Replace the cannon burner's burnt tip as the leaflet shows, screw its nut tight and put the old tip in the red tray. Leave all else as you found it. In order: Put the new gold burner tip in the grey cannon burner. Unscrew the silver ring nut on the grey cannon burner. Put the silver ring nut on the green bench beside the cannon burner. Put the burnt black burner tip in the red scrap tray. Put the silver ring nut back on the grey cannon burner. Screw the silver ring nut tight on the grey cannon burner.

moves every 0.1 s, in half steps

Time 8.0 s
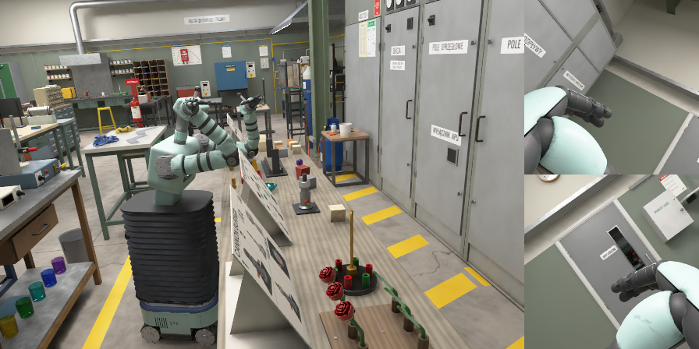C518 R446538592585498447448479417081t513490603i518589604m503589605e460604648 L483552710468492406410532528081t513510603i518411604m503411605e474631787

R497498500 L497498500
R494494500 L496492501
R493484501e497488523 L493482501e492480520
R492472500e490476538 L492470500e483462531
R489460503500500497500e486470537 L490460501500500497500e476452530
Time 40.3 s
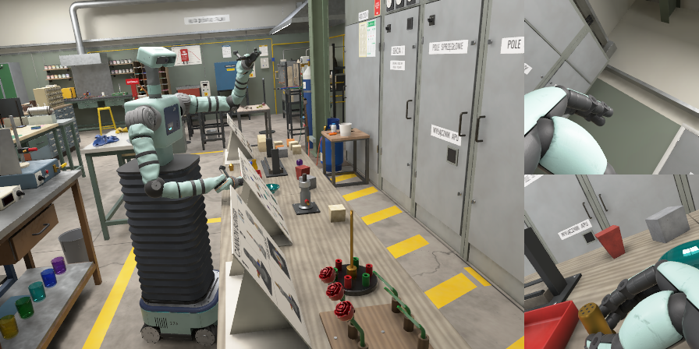C518 R471648692509533594600500491012t513524604i519549605m506549605e376626626 L484499710467492406410532529081t513510603i520411604m505411605e452563803

R499498501494500500500
R499498501492500500500
R497500503492500500500
R497504503493500501500
R499506501
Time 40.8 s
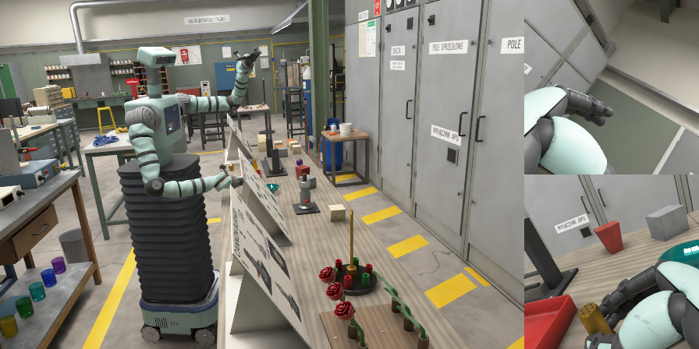C518 R471649693508539592600500491012t513524604i519549605m506549605e377626625 L484499710467492406410532529081t513510603i520411604m505411605e452563803

R499504501499500499500
hold
R497498500
R497498500
Rm498491496
Rt501513496i500495498m499493497
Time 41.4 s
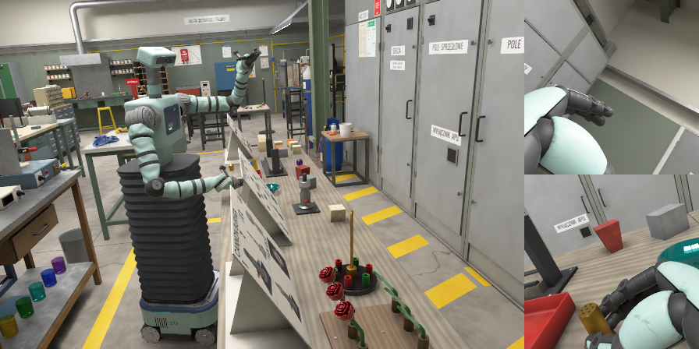C518 R471650693509539592600500491012t513524604i519549605m505549605e377626626 L484499710467492406410532529081t513510603i520411604m505411605e452563803

Rt500504499i500498499m500498499
R497494500t500499500i500501500m501501500
Rt500499500i499501500m501501500
Rt500499500i499502500m500502500
R497494500t500498500i500503500m500503500
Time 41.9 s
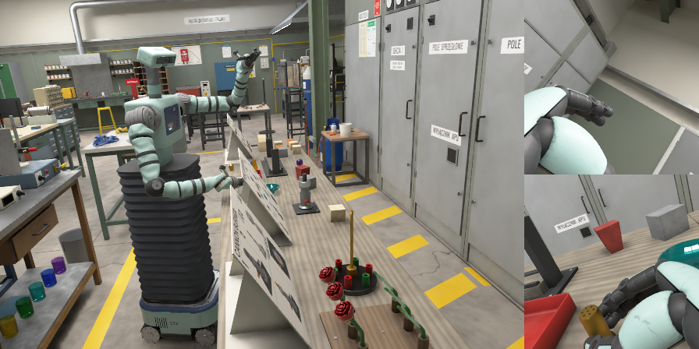C518 R471650693509539592600499491017t513522605i519551605m506551605e377626626 L483499710467492406410532529081t513510603i520411604m505411605e452563803

R500490500t500495500i500507500m500507500
R500478500t500490500i500512500m500513500
R494462500499500501500i500512500m500513500
R475446497493508501500t500495500i501508500m499509500
R458436494483520503500t500499500
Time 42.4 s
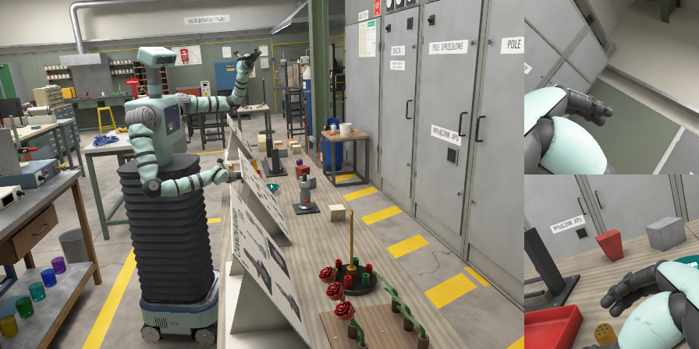C518 R468641693512543589599500486040t512512605i520565605m506565606e374626625 L484499710467492406410532529081t513510603i520411604m505411605e452563803

R453450496472534506500e425540586
R459470496462548510500e431540617
R465482496458554517500e459526606
R472484497460556520500e491514588
R477486500463552523500e516506575
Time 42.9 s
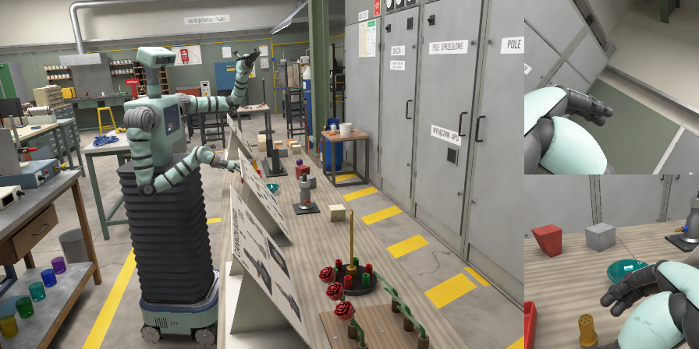C518 R459635690538573556582501443040t512513605i520565606m505566606e360634649 L483499711467492406410532529081t513510603i520411604m505411605e452563803

R480486500469546523500e531502565
R484488499477534517500e531498545
R489492500486520511500e524498527
R493496501493508507500e514498514
R496498501497502503500
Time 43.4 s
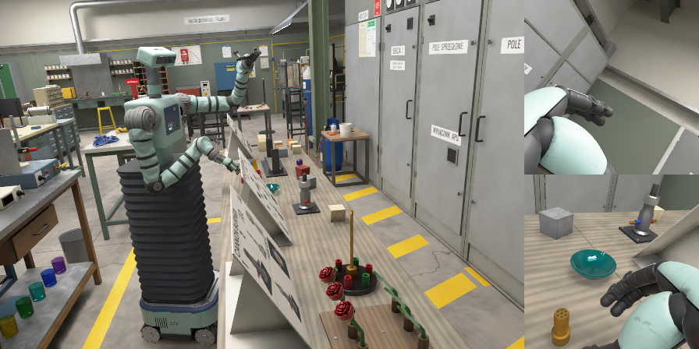C518 R457633689540585536567500426040t512513605i520565606m505566606e366634659 L483499711467492406410532529081t513510603i520411604m505411605e452563803

hold
hold
hold
Re507500493
Re528498458
Re552492422
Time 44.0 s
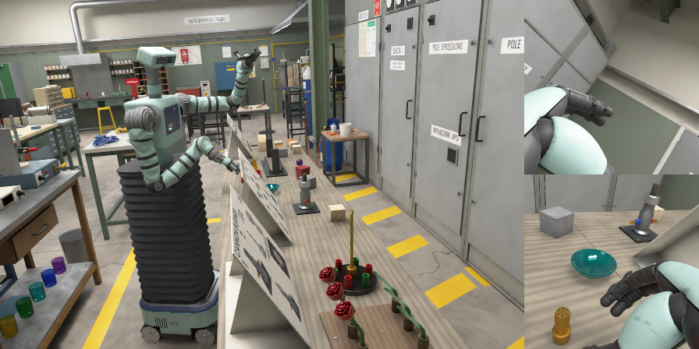C518 R456634690539585535567500426040t512513605i520565606m505566606e369634656 L483499711467492406410532529081t513510603i520411604m505411605e452563803

R499498499e564482411
Re569472414
Re572466422
R503498500499504504500e552478465
R508500503496510507500e524496518
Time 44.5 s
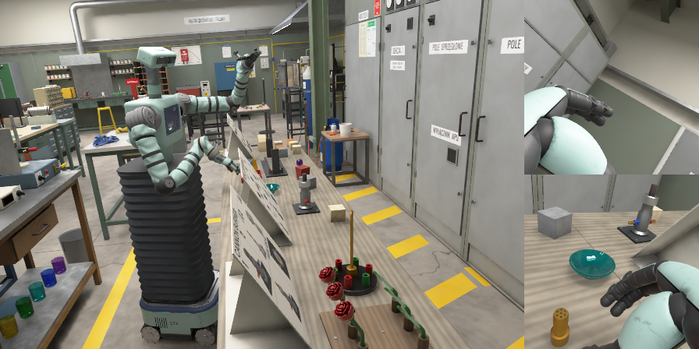C518 R457634689540585534566500425040t512513605i520565606m505566606e385628636 L484499710467492406410532529081t513510603i520411604m505411605e452563803

R516502510492522511500e514510571
R527506516489534517500e517510607
R545518520489538520500
R558534524489534520500e548482593
R544544518493522513500e542482545
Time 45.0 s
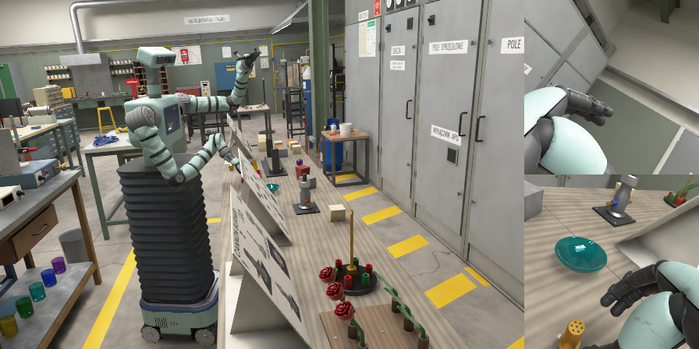C518 R467639693532593516542501409040t512513605i520565605m505566606e393628660 L483499711467492406410532529081t513510603i520411604m505411605e452563803

R518546507e521490501
R503538500e507496484
R497524497e504498487
R497512497
R499502499500500500500
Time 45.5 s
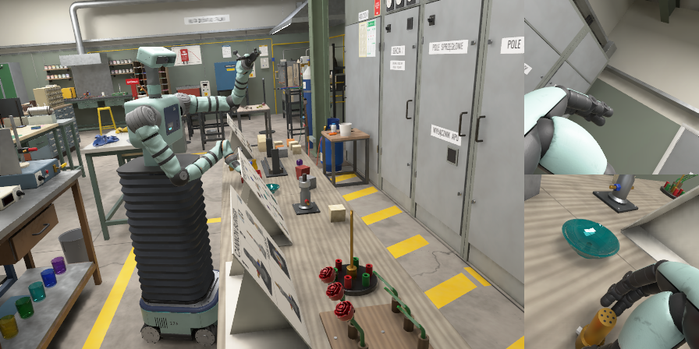C518 R470649694531594513539500408040t512513605i520565605m505566606e395626659 L483499710467492406410532529081t513510603i520411604m505411605e452563803

hold
hold
R497498500t500503500i500498500m500498500
R497500500t500506500i500495500m500494500
Rt500506500i500495500
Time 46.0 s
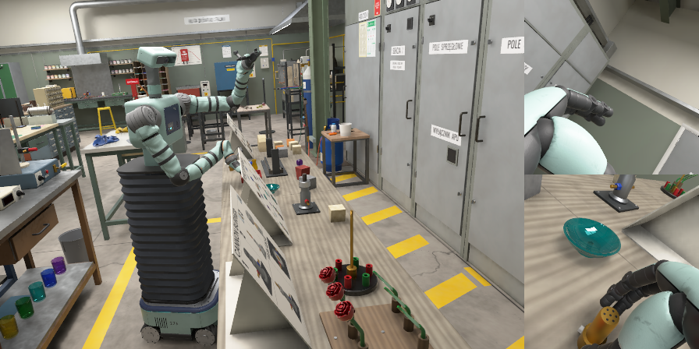C518 R470649694531594513539500408036t513515605i520563606m505564606e395626660 L484499711467492406410532529081t513510603i520411604m505411605e452563803

Rt500505500i500494500m500494500
Rt500505500i500494500m500494500
Rt500505500i500494500m500494500
Rt500505500i500494500m500494500
Rt500505500i500494500m500494500
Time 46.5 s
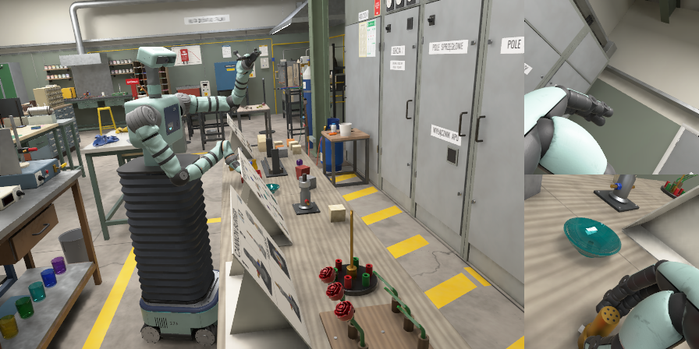C518 R470649694531594513539500408021t513522605i520555606m505555606e395626660 L484499711467492406410532529081t513510603i520411604m505411605e452563803

Rt500505500i500494500m500494500
Rt500505500i500494500m500494500
Rt500500499m500499499
Rt500507498i499497499m500497498
Rt501514496i498495498m500495497
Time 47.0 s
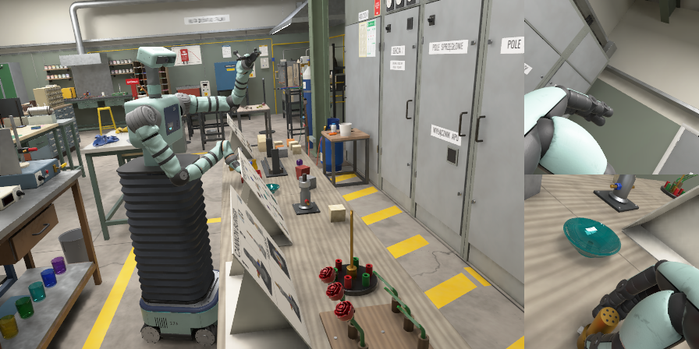C518 R470649694531594513539500408013t513524605i521549606m505550606e395626660 L484499711467492406410532529081t513510603i520411604m505411605e452563803

Rt501516495i498495497m500494497
R499496499t501512497i499495498m500495498
R499486499
R499474499
R500466497500498500500
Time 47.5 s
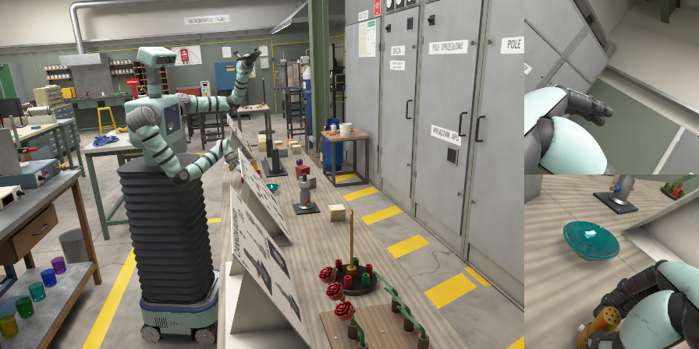C518 R470647694531594513539500408011t513526605i520550606m506551605e395626661 L484499711467492406410532529081t513510603i520411604m505411605e452563803

R503460497499492499500
R506456497500480497500t501512496i499494498m499493497e518492476
R508456494503468497500t502514495i498493497e525490452
R510460493503462497500t502515495i498492497m499492497e527486439
R510466493503458497500
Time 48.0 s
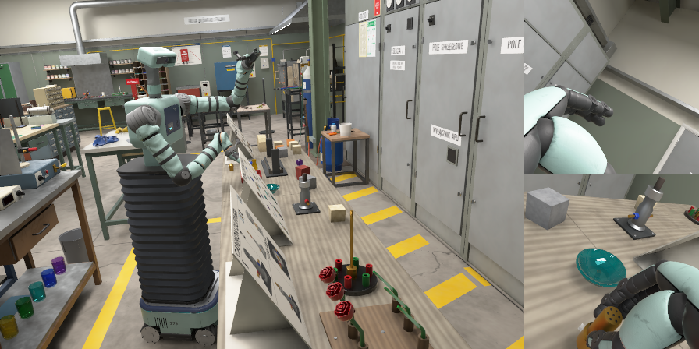C518 R473636694529593521558500419010t513527604i520549605m505550605e400624652 L484499711467492406410532529081t513510603i520411604m505411605e452563803

R511468494503458497500
R511470494503458497500t501515495
R513472493503456497500e527462425
R513472493503456497500e527458425
R513470493504458499500e523458435
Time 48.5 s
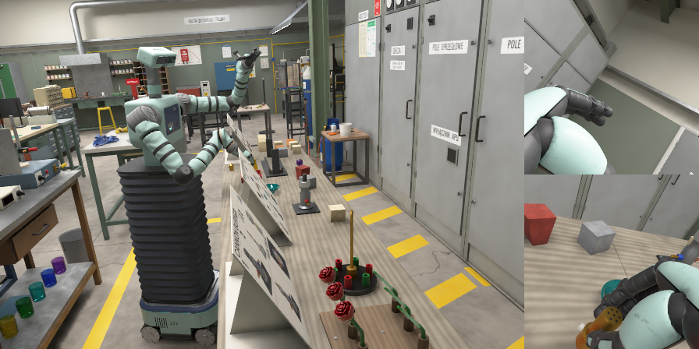C518 R476629693520592533586499449010t513527604i520549605m505550606e407616633 L484499711467492406410532529081t513510603i520411604m505411605e452563803

R514468492504458499500
R517464492504456499500
R520454489506458500500
R523432480507470499500
R525410472507482499500
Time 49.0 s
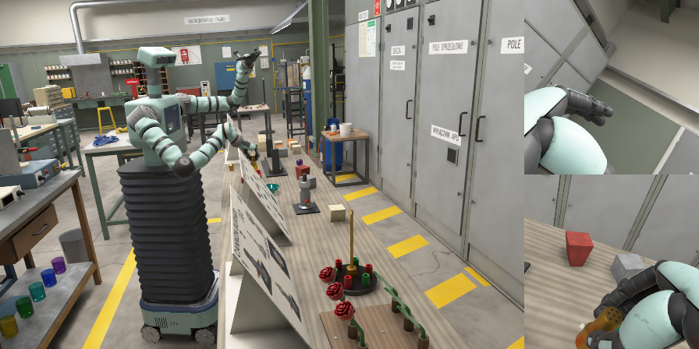C518 R481617690507591541599500484010t513527604i520549605m505550606e412604620 L484499711467492406410532529081t513510603i520411604m505411605e452563803

R523402466506490500500
R517400463506494500500
R514402460504494499500t500515495
R514404455504494499500
R510410445504494499500
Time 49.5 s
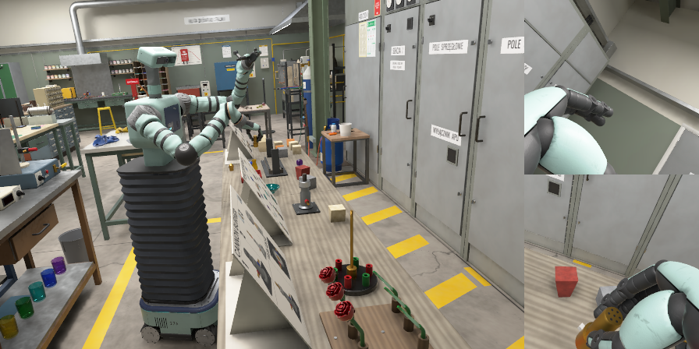C518 R487591680504589546600500491010t513527604i520549605m505550606e418588612 L484499711467492406410532529081t513510603i520411604m505411605e452563803

R506420432504496499500
R501432419
R497446409503500500500
R492462404503502500500e465484462
R487474400503502500500e458492463
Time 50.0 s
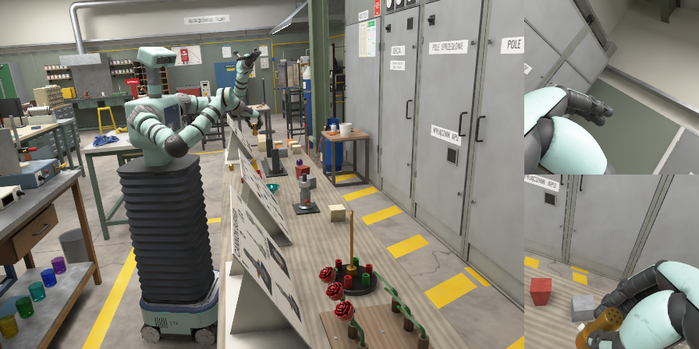C518 R487575657504587549600500492010t513527604i520549605m505550606e411578600 L484499710467492406410532529081t513510603i520411604m505411605e452563803

R486482398e456494465
R484486400501502501500e459494470
R484488405
R487488417500500500500
R492492441
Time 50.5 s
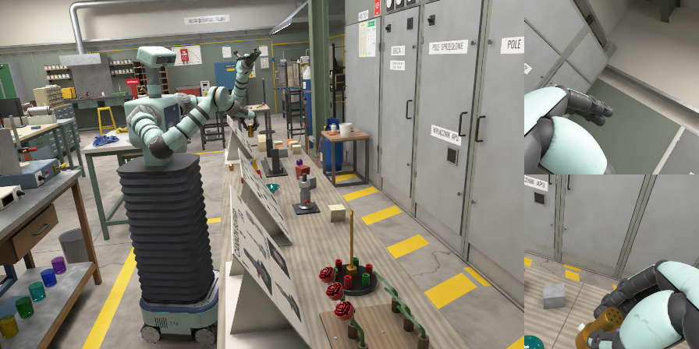C518 R483572630504586551600500492010t513527604i520549605m504550606e399576592 L483499710467492406410532529081t513510603i520411604m505411605e452563803

R493494465
R494496486
hold
hold
Rt499514495m500492496
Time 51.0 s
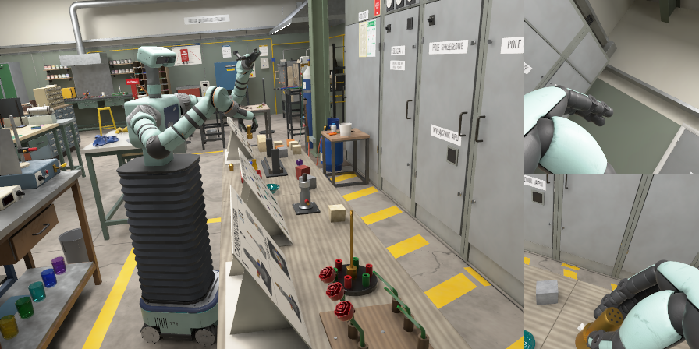C518 R483571625504586550600500492010t513527604i520549605m504550606e398575591 L484499710467492406410532529081t513510603i520411604m505411605e452563803

hold
hold
R499496504
hold
hold
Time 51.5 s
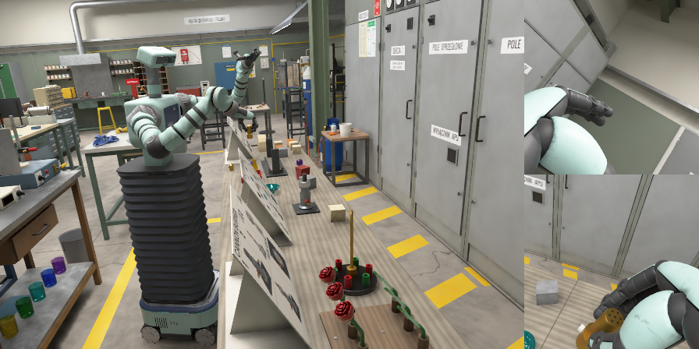C518 R483571625504586550600500492010t511527604i520549605m505550605e398575591 L484499710467492406410532529081t513510603i520411604m505411605e452563803

hold
B500499500
B500496500
Rt502515495i499494498 B500493501
B501489502
R496496496 B501485502
